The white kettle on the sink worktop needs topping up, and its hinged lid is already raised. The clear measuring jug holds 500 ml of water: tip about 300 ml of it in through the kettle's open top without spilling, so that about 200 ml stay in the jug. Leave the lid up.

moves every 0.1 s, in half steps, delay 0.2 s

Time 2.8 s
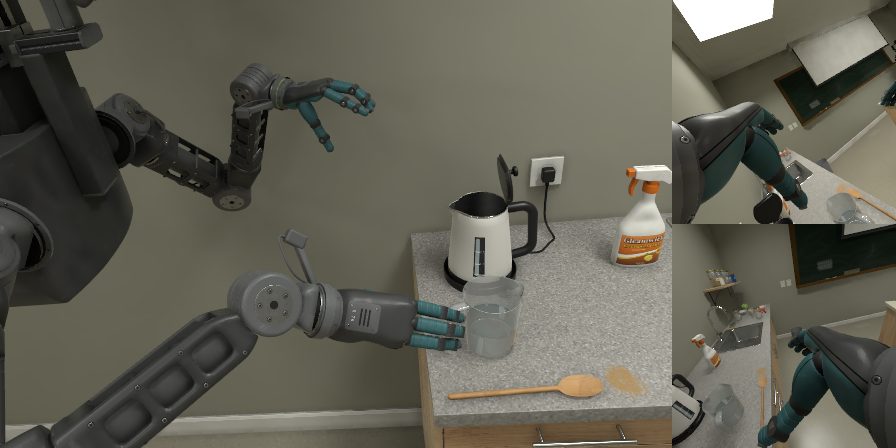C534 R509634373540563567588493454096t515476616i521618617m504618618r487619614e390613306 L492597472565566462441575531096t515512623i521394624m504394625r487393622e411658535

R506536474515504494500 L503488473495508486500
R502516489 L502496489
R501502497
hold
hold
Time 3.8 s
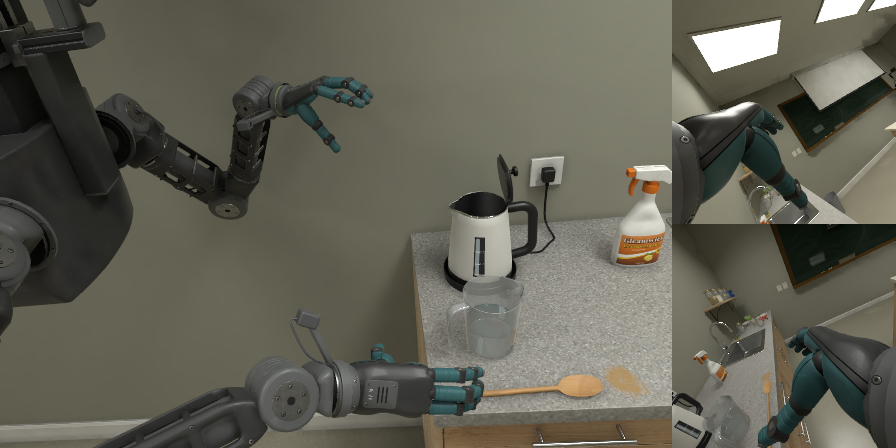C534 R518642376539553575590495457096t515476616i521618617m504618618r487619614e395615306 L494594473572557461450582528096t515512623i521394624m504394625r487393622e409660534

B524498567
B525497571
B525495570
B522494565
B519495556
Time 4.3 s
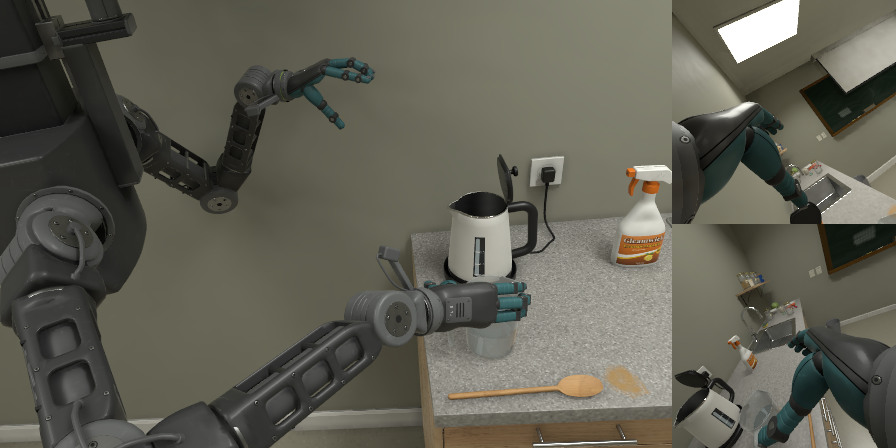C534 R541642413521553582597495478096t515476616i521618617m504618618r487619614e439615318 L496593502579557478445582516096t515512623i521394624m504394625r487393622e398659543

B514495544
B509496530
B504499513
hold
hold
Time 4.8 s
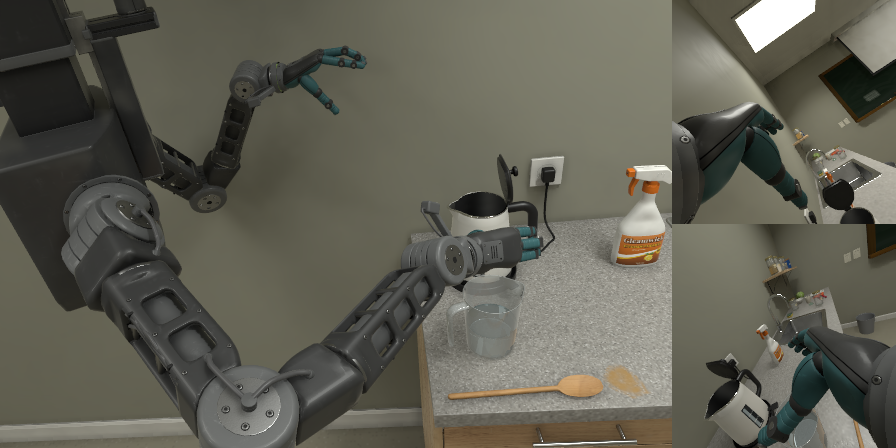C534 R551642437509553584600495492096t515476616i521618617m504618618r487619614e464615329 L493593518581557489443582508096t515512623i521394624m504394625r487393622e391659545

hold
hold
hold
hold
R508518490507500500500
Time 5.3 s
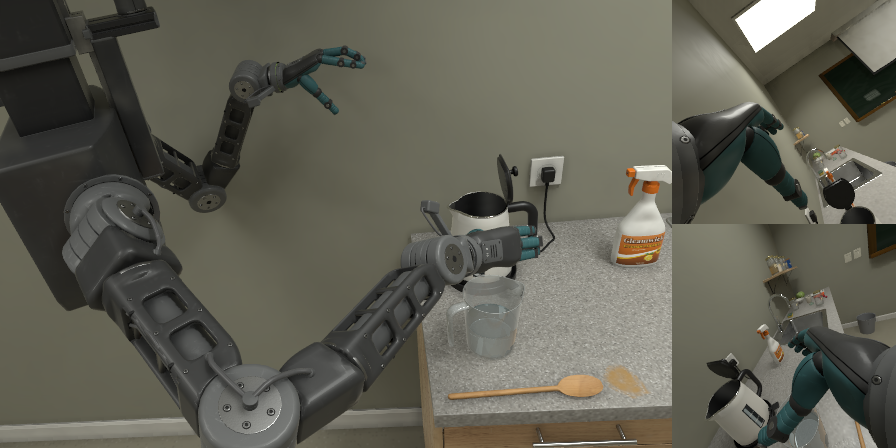C534 R551642436510553584600495492096t515476616i521618617m504618618r487619614e463615328 L493593518581557489443582508096t515512623i521394624m504394625r487393622e391659545

R515542480514500500500
R523568470521500502500
R529586465527498503500
R530596467528496502500
R528596471526496499500
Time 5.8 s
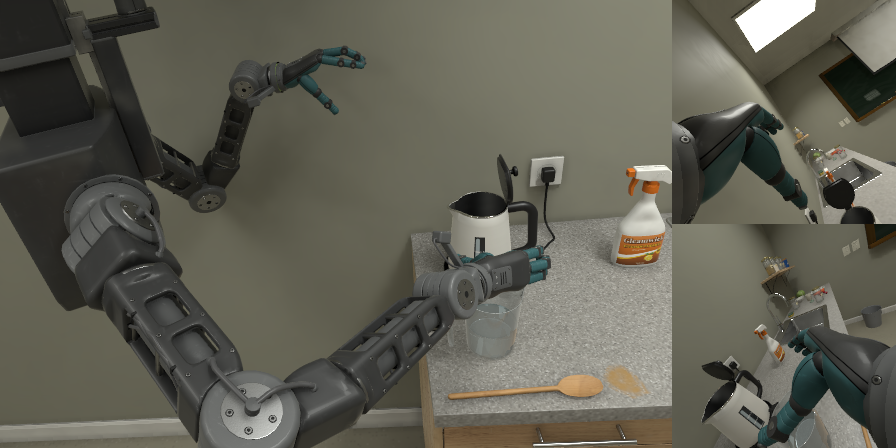C534 R555655431508541591600498492096t515476616i521618617m504618618r487619614e462618329 L493593518581557489443582508096t515512623i521394624m504394625r487393622e391659545

R525596480522494500500
R516604489518490502500
R513604498516488501500
R509604506513488501500
R504596512508488502500
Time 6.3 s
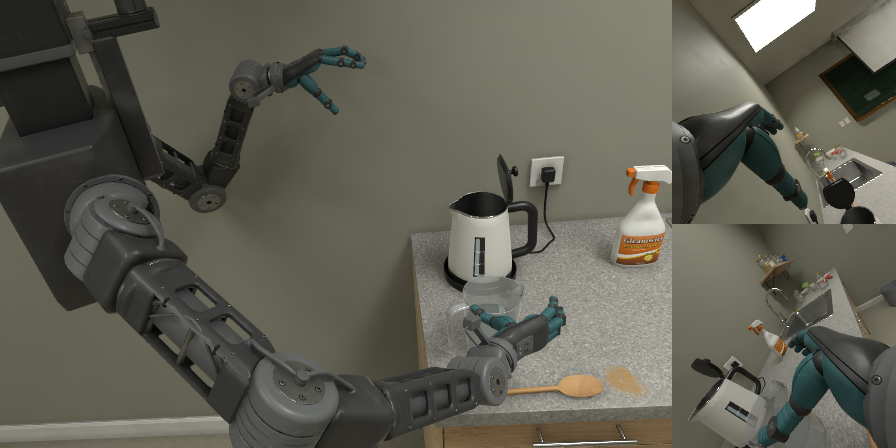C534 R561681426501522598600499500096t515476616i521618617m504618618r487619614e471624342 L493593518581557489443582508096t515512623i521394624m504394625r487393622e391659545

R500582514503490501500
R501558512500492500500
R500536510500496500500
R502516506500498500500
hold
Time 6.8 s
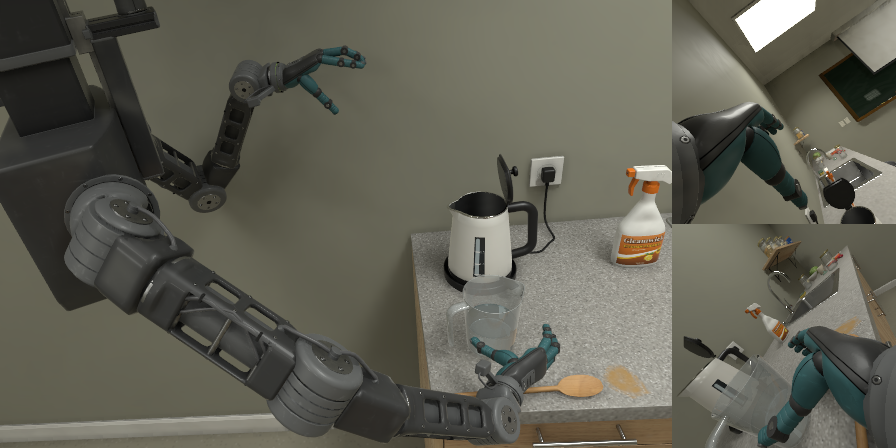C534 R560699429492518598600499509096t515476616i521618617m504618618r487619614e476636359 L493593518581557489443582508096t515512623i521394624m504394625r487393622e391659545

hold
hold
R497506507t500499499i500501499m500501499r500501499
R495514513
R491520526
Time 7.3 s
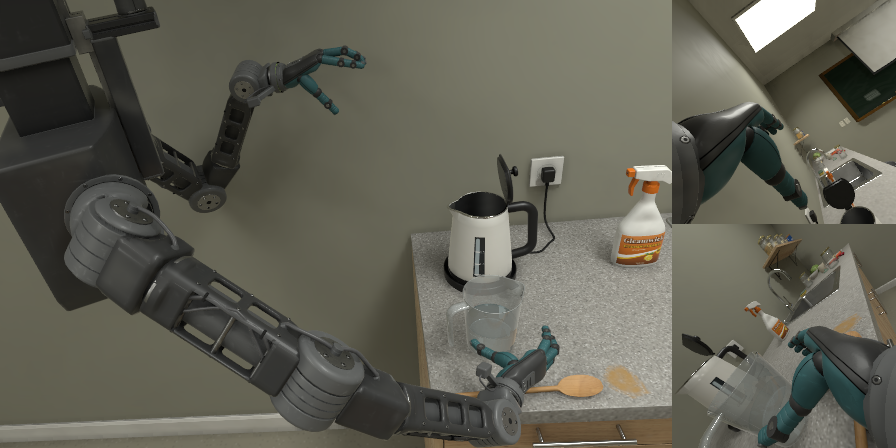C534 R560701431491518598600499509096t515476616i521618617m504619618r487619614e476637361 L493593518581557489443582508096t515512623i521394624m504394625r487393622e391659545

R490522534
R490518538
R490514541
R491508543
R491506543
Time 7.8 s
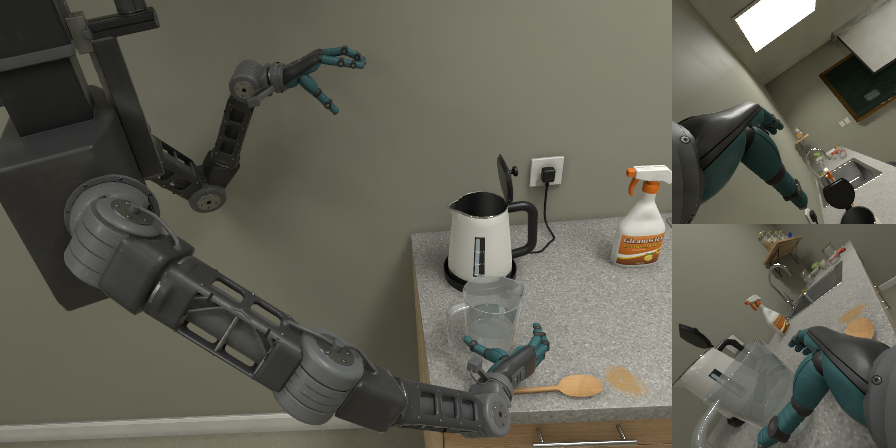C534 R558705440491518598600499509096t515475615i521619616m504619617r487620614e475641366 L493593518581557489443582508096t515512623i521394624m504394625r487393622e391659545

R493502539
R494502531
R496500519
R496500512
hold
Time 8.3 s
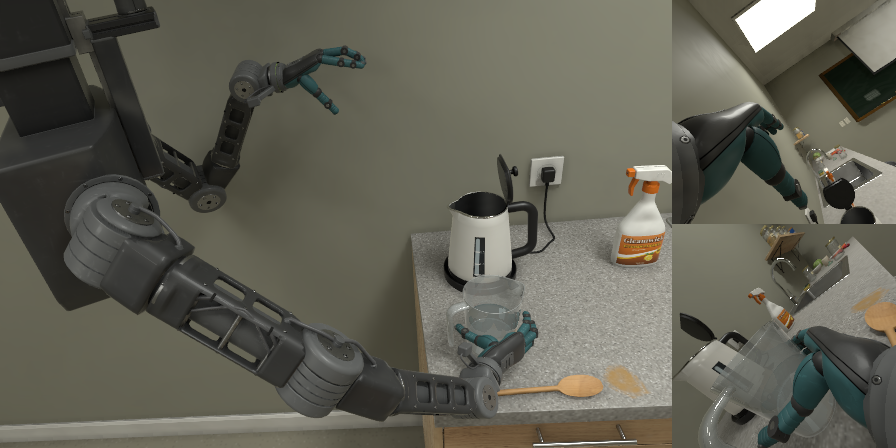C534 R556706448491518598600499509096t515475615i521619616m504619617r487620614e475642370 L493593518581557489443582508096t515512623i521394624m504394625r487393622e391659545

R499500503
Rt500502502i500495503m500495503r500495503
Rt500504503
Ri500495503m500495503r500495503
Rt500503502i500501500m500496503r500496503
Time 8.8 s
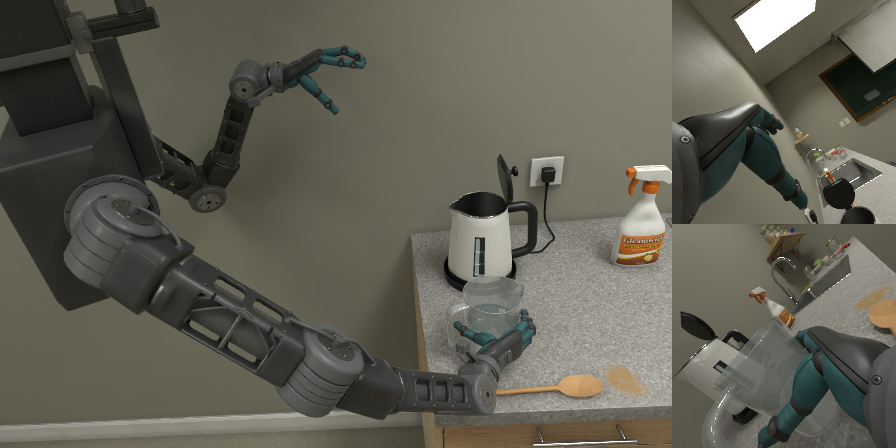C534 R556706449491518598600499509096t515477617i521616618m504616619r487616616e475642370 L493593518581557489443582508096t515512623i521394624m504394625r487393622e391659545

Rt500502501m500496503r500496503
Rt500502501i500501499m500496503r500496503
Rt500503501m500500499r500495503
Rt500503502r500494502
Rt500504503m500501499r500494502
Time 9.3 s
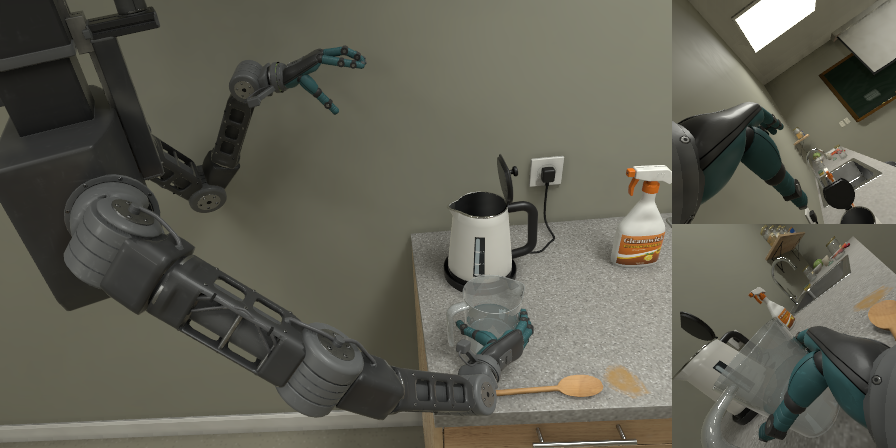C534 R556706449491518598600499509096t515481619i521616618m504613622r487610620e475642370 L493593518581557489443582508096t515512623i521394624m504394625r487393622e391659545

Ri500501500r500499500
Rr500501499
Rt500515503i500493503m500496501
Rt500529505i500486505m500491502r500496501
Rt501538503i499480505m500487502r500493502
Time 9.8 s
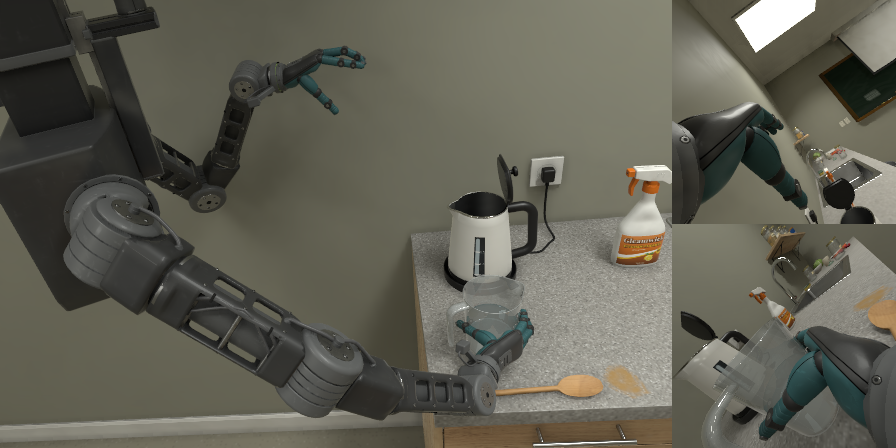C534 R556706449491518598600499509096t515484622i521616618m504614621r487611619e475642370 L493593518581557489443582508096t515512623i521394624m504394625r487393622e391659545

Rt500532502i499481505m500486502r500492502
Ri499481505m500486502
Rr501492502
Ri500481505r501493502
hold
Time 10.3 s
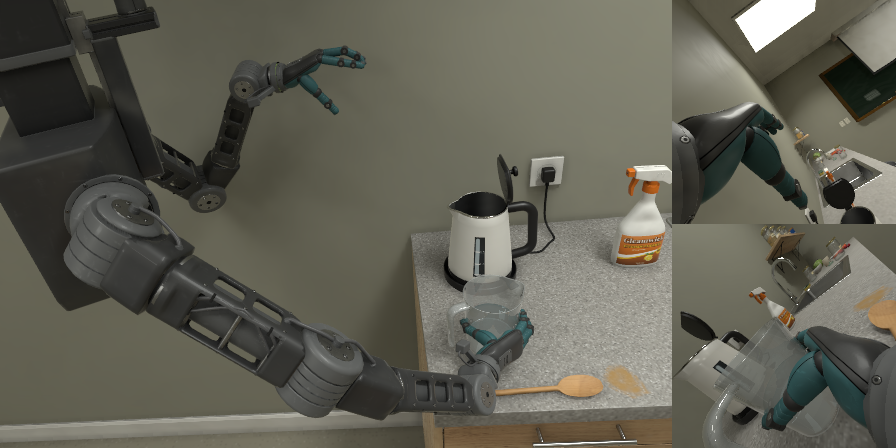C534 R556706449492518598600499509096t515491622i520614619m504612622r487609620e475642370 L493593518581557489443582508096t515512623i521394624m504394625r487393622e391659545

hold
hold
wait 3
R500494500
R498486501
R498470501
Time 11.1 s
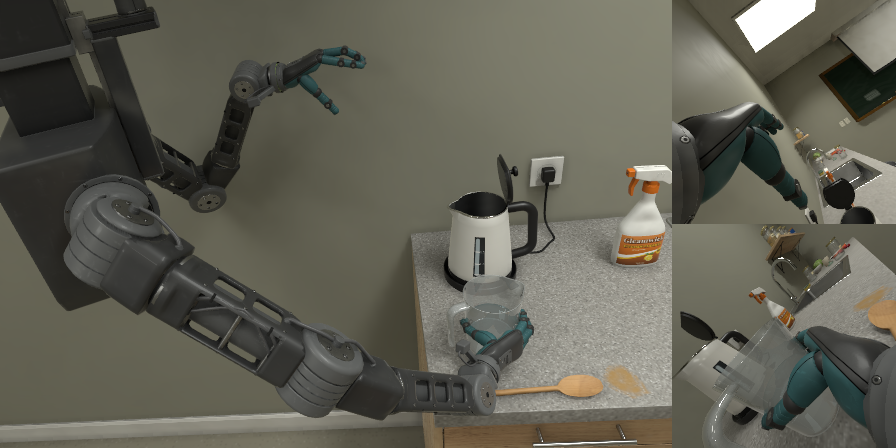C534 R556706449491518598600499509096t515491623i521614619m503613622r487610620e475642369 L493593518581557489443582508096t515512623i521394624m504394625r487393622e391659545

R499452503
R495438506r501491502
R485428513t503531503i501479507m501483504r501492502
R472426519500498500500t506537504i501476508m501481505
R461430525500496500500i501477507m501482504r500487503e481486448
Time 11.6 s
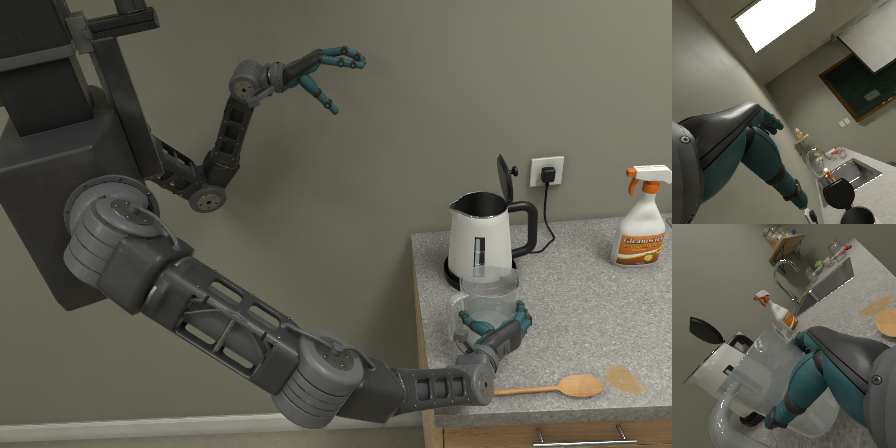C534 R554694450492518598600500509096t511492623i520610620m503610622r487608620e475636358 L493593518581557489443582508096t515512623i521394624m504394625r487393622e391659545

R448440534t507540503i500480505m501485502r500489503e478496457
R441452538502496499500
R445468536502496499500
R455482529502496499500r500492502
R467492523
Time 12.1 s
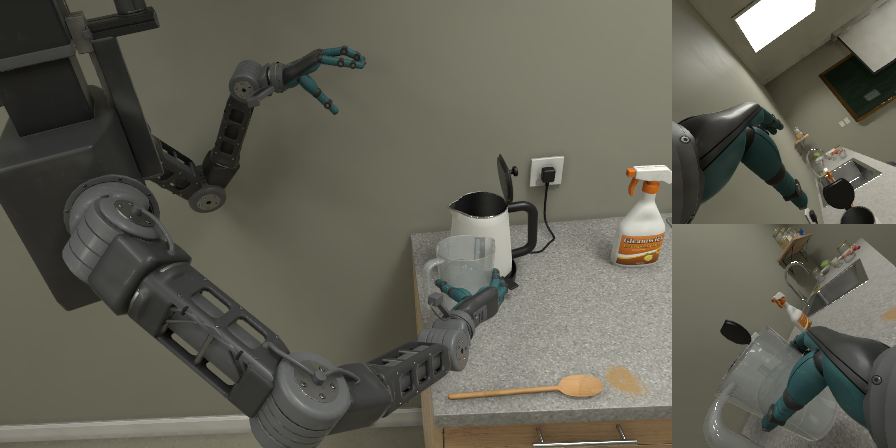C534 R540680459489519598599499511096t515490624i520609622m503608625r487605622e469635348 L493593518581557489443582508096t515512623i521394624m504394625r487393622e391659545

R480494514
hold
R498496501501498502500
Rt502540503i501480505
hold
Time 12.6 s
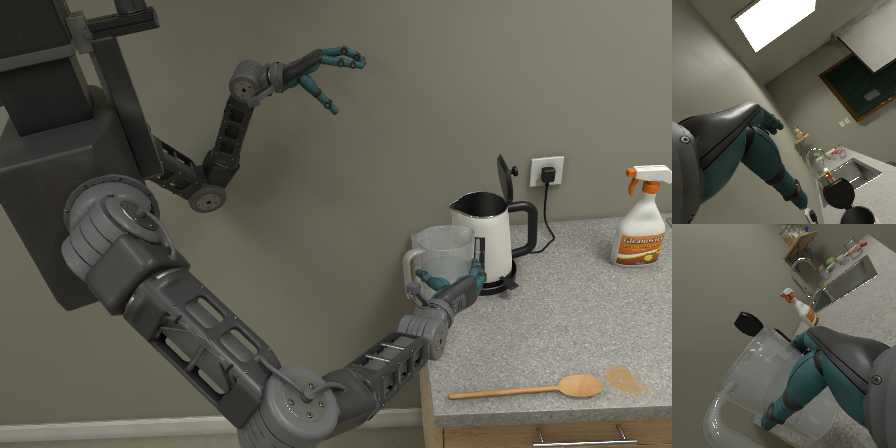C534 R535679462487518598599500513096t515490624i520609622m503608625r486605622e467637347 L493594518581557489443582508096t515512623i521394624m504394625r487393622e391659545

hold
hold
hold
hold
Rt503541503i501481505r501491502
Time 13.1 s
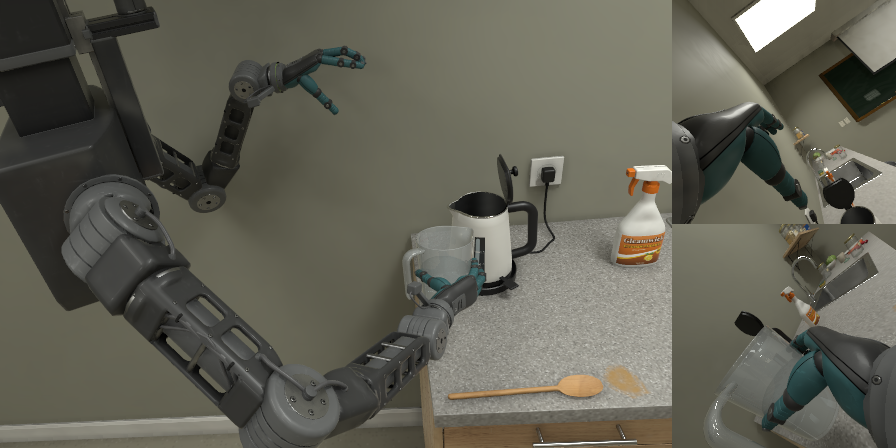C534 R535679462487518598599500513096t514490623i520609622m503608625r486605622e468637347 L493594518581557489443582508096t515512623i521394624m504394625r487393622e391659545

hold
hold
hold
hold
hold
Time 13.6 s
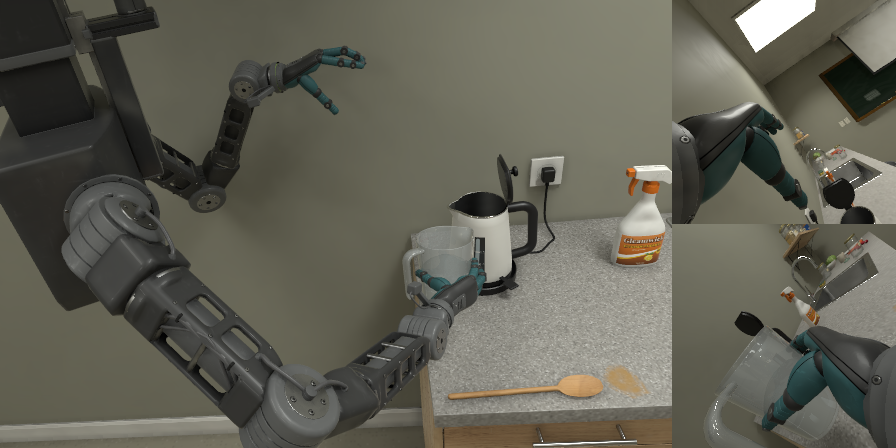C534 R535679462487518598599500513096t514490623i520609622m503608625r487606622e468637347 L493594518581557489443582508096t515512623i521394624m504394625r487393622e391659545

Ri501482504r500490502
hold
hold
hold
hold
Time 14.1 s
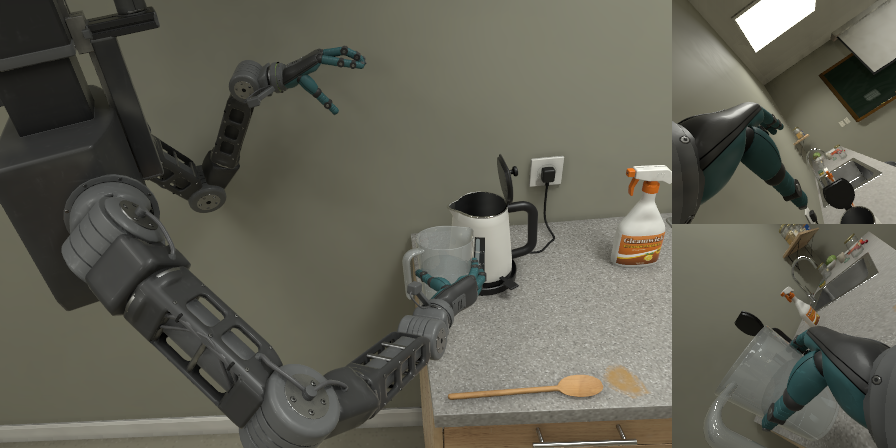C534 R535679462487518598599500513096t514490623i520609622m503608625r486605622e468637347 L493594518581557489443582508096t515512623i521394624m504394625r487393622e391659545

hold
hold
hold
hold
hold
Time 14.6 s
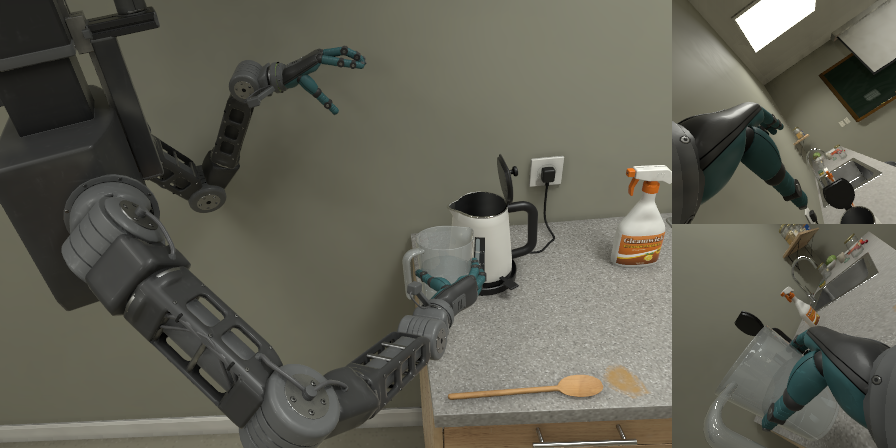C534 R535679462487518598599500513096t514490623i520609622m503608625r486605622e468637347 L493594518581557489443582508096t515512623i521394624m504394625r487393622e391659545

hold
hold
Ri501483505m502486502r500489503
hold
hold
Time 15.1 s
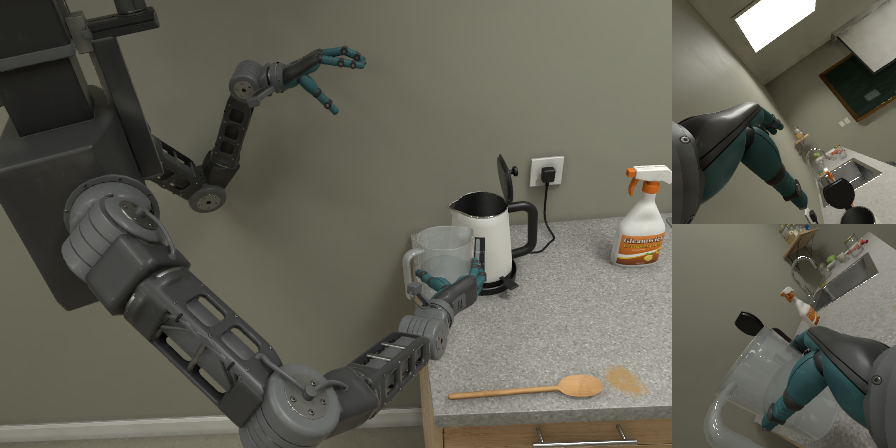C534 R535679462487518598599500513096t514490624i520609622m503608625r486605622e468637347 L493594518581557489443582508096t515512623i521394624m504394625r487393622e391659545

hold
hold
hold
hold
R496496505
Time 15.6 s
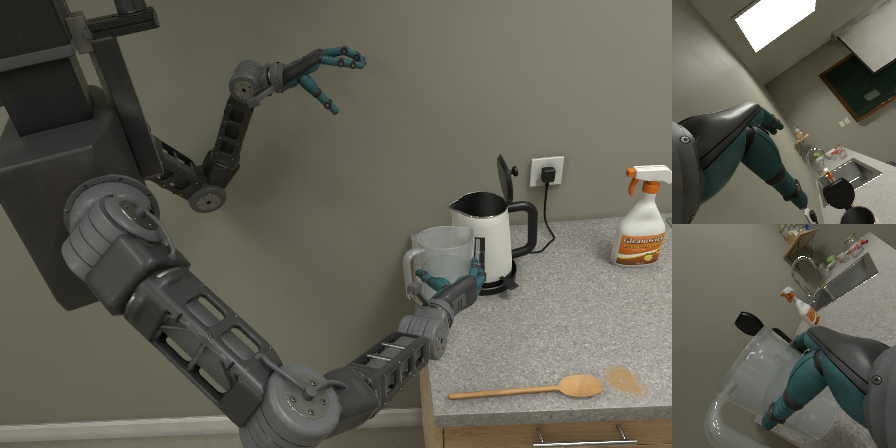C534 R535679462487518598599500513096t514491624i520610622m503609625r486606622e468637347 L493594518581557489443582508096t515512623i521394624m504394625r487393622e391659545

R491492511503502501500t502540503i500484504m502485501r501489502
R480484524505504504500
R472476534506504508500
R466468543505504514500
R465460548503506518500
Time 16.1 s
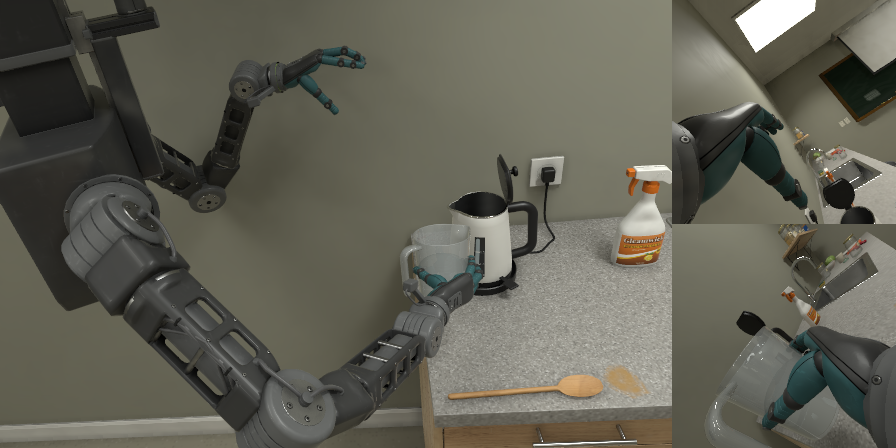C534 R532677465488516598599502511096t513491624i520610622m503609625r486606622e464642348 L493594518581557489443582508096t515512623i521394624m504394625r487393622e391659545

R467456547502506520500
R474454543500506524500r502487503e429580562
R489450540498506526500
R497450538495506528500
R505454538493504529500
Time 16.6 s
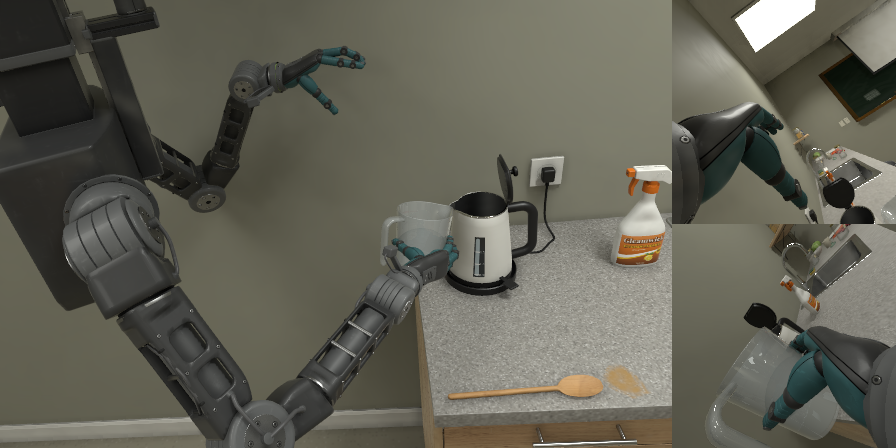C534 R524666478490513599597523506096t513491624i520610622m503609625r486606622e446662361 L493594518581557489443582508096t515512623i521394624m504394625r487393622e391659545

R512456535492502527500
R522458531489502527500
R527462528489502527500
R527470525491500526500
R526478521490500521500
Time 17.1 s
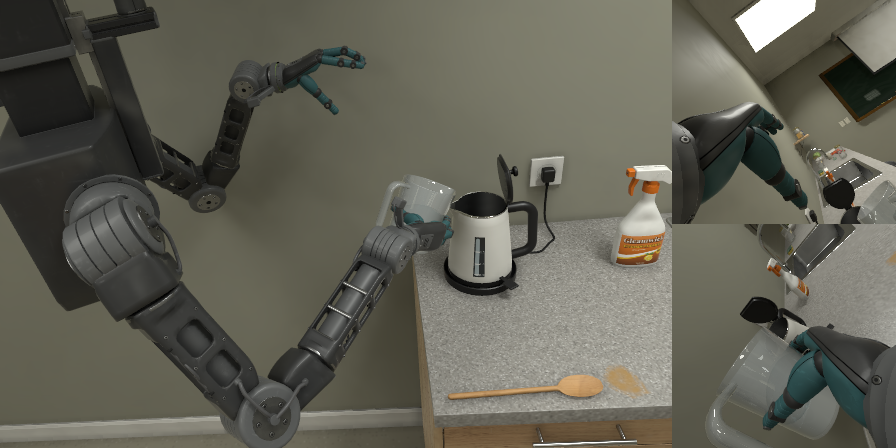C534 R527657486489518598589545501096t513492624i520610622m503609625r486607622e453663374 L493594518581557489443582508096t515512623i521394624m504394625r487393622e391659545

R521486512493500515500
R515490507496500508500
R507494503498500504500t504539502i500484504r501485503
hold
R500498500
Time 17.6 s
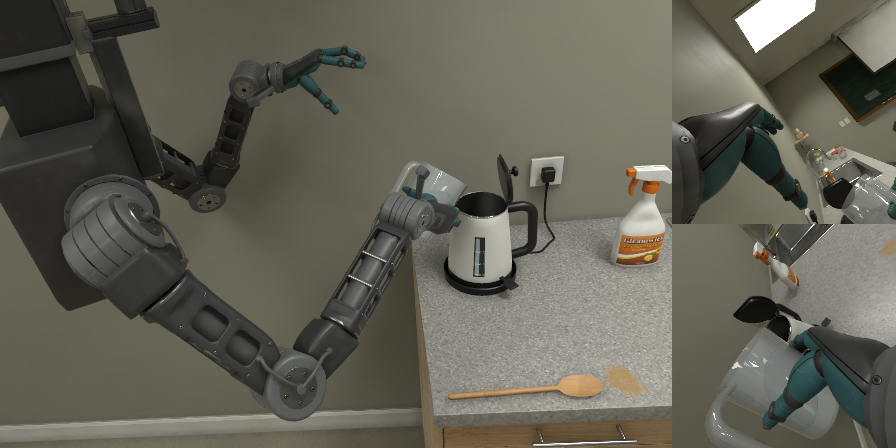C534 R532653490487523596582558498096t513492624i520610622m503609625r486607622e461659380 L493594518581557489443582508096t515512623i521394624m504394625r487393622e391659545

hold
hold
Rt501538502
hold
hold
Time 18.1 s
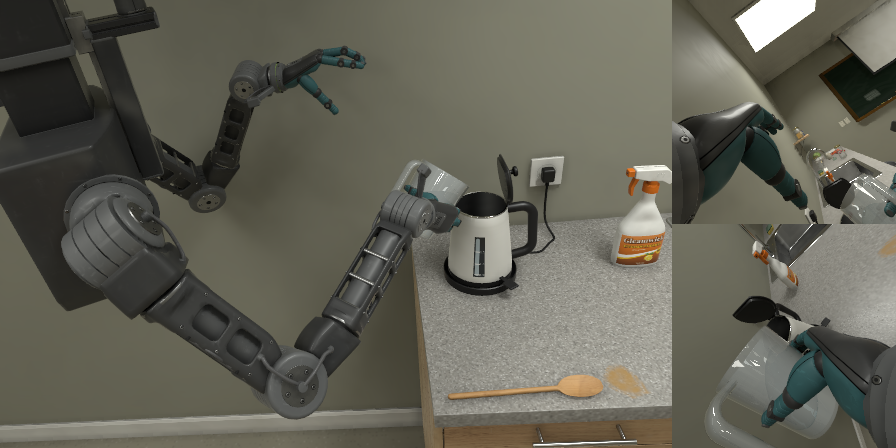C534 R532653490487523596582558498096t516493625i520611621m503610624r486607622e461659380 L493594518581557489443582508096t515512623i521394624m504394625r487393622e391659545

hold
Rt500538502
hold
hold
hold
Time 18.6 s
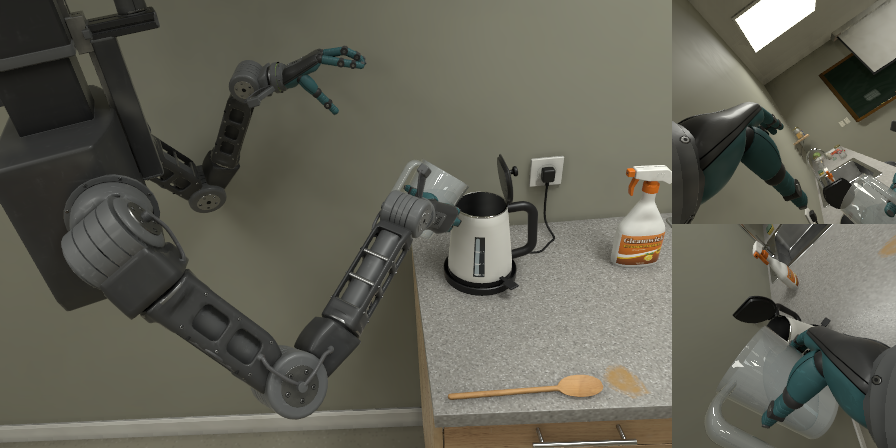C534 R532653490487523596582558498096t515493624i520611621m503610624r486607622e461659380 L493594518581557489443582508096t515512623i521394624m504394625r487393622e391659545

hold
hold
hold
hold
hold
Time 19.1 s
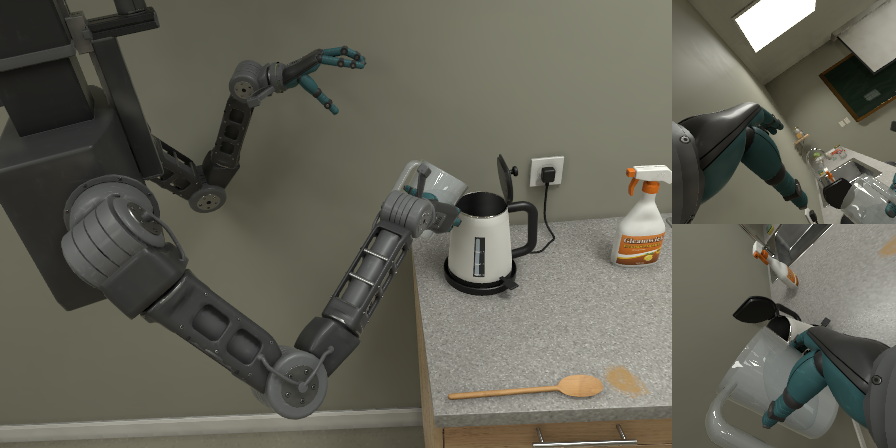C534 R532653490487523596582558498096t514493624i520611621m503610624r486607622e461659380 L493594518581557489443582508096t515512623i521394624m504394625r487393622e391659545

R506492501500498507500
R508488502499496513500
R512486504496498512500
R512490504494500512500
R511492505494500512500
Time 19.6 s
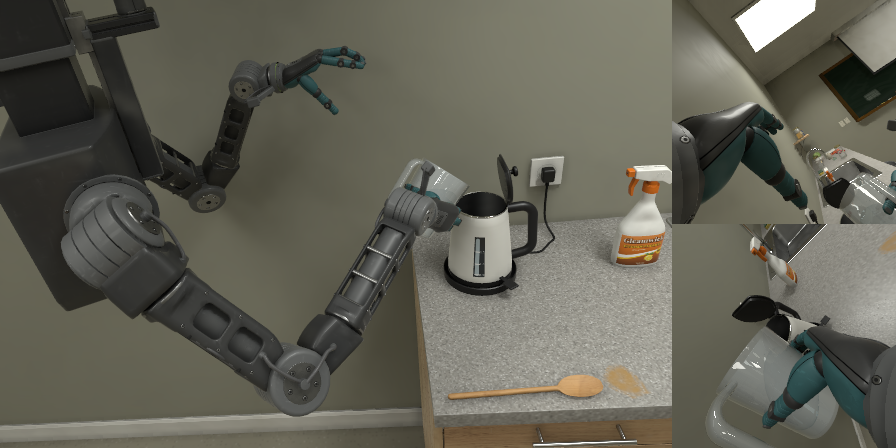C534 R533652491484522596578562499096t514493624i520611621m503610624r486607622e463657382 L493594518581557489443582508096t515512623i521394624m504394625r487393622e391659545

R511494505495500511500e511492519
R507494503496500508500
R504496502497500507500
R504496502499500506500
R506496501498500504500
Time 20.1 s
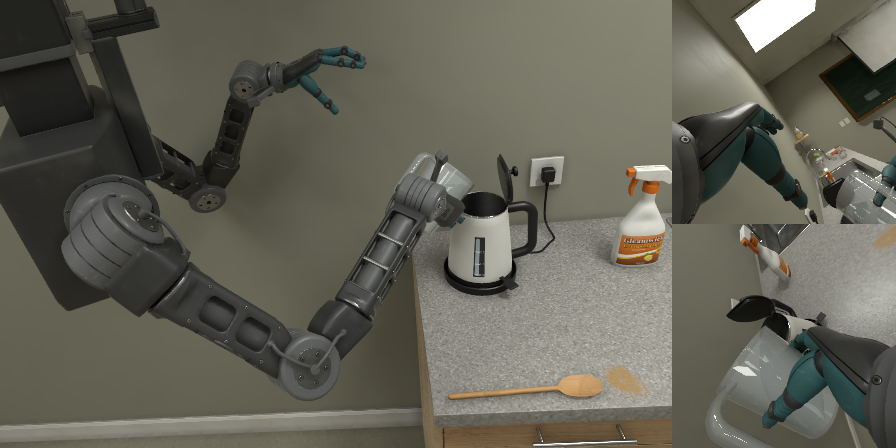C534 R535651492482526595572569495096t514493624i520611621m503610624r486607622e467655385 L493594518581557489443582508096t515512623i521394624m504394625r487393622e391659545

R504496502498500504500
R503496501499500506500t500538502i501485505r502484503
R503496501499500506500
R504496499498500504500
R503496501496500505500
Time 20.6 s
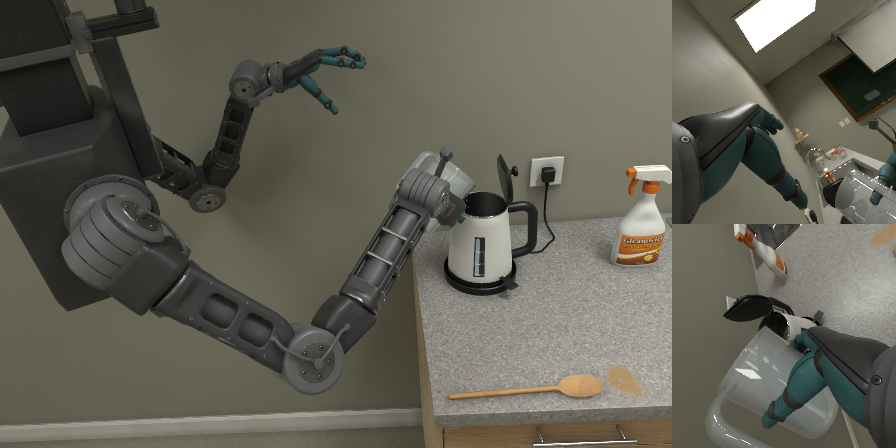C534 R535650492480526594569572494096t514493624i520611622m503610624r487607622e468653387 L493594518581557489443582508096t515512623i521394624m504394625r487393622e391659545

R503496501497500507500
R504496502
R503496501498500504500
R503496501498500504500
R503496501499500506500
